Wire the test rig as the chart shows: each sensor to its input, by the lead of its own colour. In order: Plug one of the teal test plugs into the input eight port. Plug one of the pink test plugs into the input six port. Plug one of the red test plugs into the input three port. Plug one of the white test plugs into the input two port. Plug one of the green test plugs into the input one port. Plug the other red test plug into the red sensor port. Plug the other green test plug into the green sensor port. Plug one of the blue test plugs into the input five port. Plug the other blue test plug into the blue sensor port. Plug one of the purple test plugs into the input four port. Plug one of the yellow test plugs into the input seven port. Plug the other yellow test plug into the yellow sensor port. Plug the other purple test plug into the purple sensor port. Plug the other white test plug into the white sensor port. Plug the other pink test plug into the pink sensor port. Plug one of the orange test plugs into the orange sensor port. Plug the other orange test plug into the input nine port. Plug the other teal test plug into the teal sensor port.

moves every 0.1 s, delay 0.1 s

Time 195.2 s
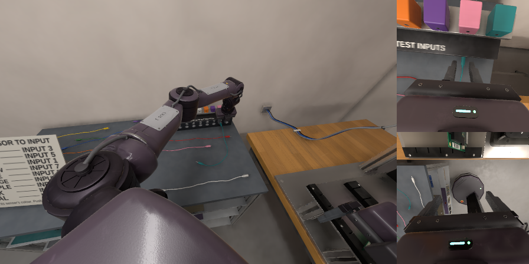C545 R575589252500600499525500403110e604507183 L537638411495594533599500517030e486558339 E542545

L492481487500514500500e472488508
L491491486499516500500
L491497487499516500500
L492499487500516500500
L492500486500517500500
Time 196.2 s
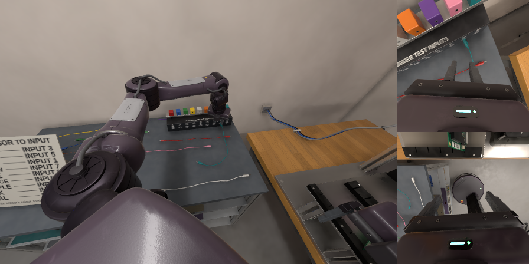C545 R575589252500600499525500403110e604507184 L529630397514594531591500460030e454553343 E542545

L491500487499516500500
L492500486499516500500
L492500485500517500500e484497497
L491500485500517500500
L492499486500516500500
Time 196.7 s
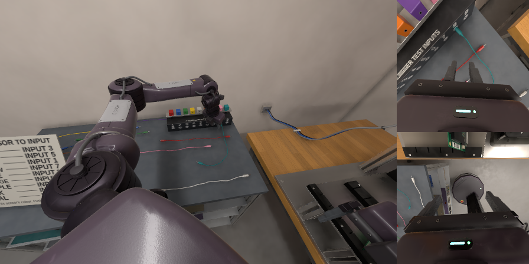C545 R575589252500600499525500403110e604507184 L525631390523594525574500432030e443553341 E542545

L492501486500516500500
L492501486500517500500
L492501485500517500500
L492502485500516499500
L491503485500516500500
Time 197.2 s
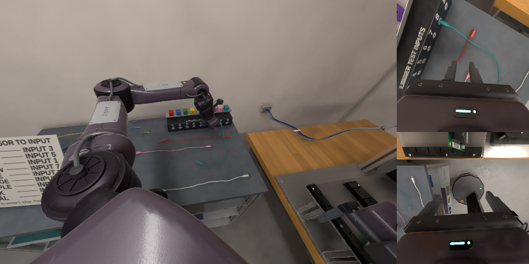C545 R575589252500600499525500403110e604507184 L521631383530594516548500413030e434553339 E542545

L490506483500516500500
L489509482500516500500
L490513484500514500500
L493515485500512500500
L494512489500508500500
